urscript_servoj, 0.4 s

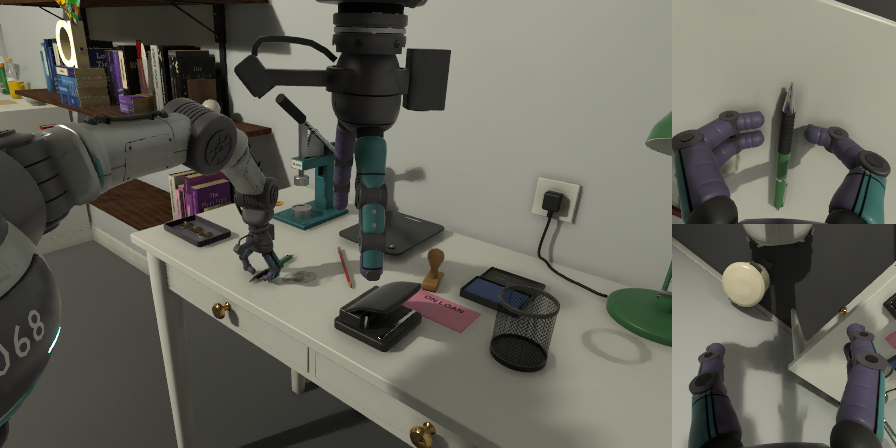R joints 148 -6 47 65 -19 -88 -46, 326 8 337, 0 0 -100, 0 100 0, 83, tips 0 -50 96, 8 49 97, -8 49 97. L joints 103 55 -26 53 21 -47 -108, 214 552 3, 0 0 -100, -81 58 0, 25, tips 0 19 84, 8 -18 85, -8 -18 85. Torso joints 280. Camera 290 -248 441, 8 92 -38, 100 -7 3
servoj([2.5783, -0.0988, 0.8177, 1.1380, -0.3401, -1.5353, -0.7949]) # right
rq_move(0) # right
set_thumb([0.000, -0.050, 0.096]) # right
set_index([0.008, 0.049, 0.097]) # right
set_middle([-0.008, 0.049, 0.097]) # right
servoj([1.8051, 0.9557, -0.4543, 0.9320, 0.3596, -0.8116, -1.8786]) # left
rq_move(177) # left
set_thumb([0.000, 0.019, 0.084]) # left
set_index([0.008, -0.018, 0.085]) # left
set_middle([-0.008, -0.018, 0.085]) # left
set_torso([0.280])

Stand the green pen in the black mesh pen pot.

servoj([1.7785, 0.9606, -0.4326, 0.9178, 0.3625, -0.8091, -1.8791]) # left
set_thumb([0.000, 0.018, 0.084]) # left
set_index([0.008, -0.017, 0.085]) # left
set_middle([-0.008, -0.017, 0.085]) # left
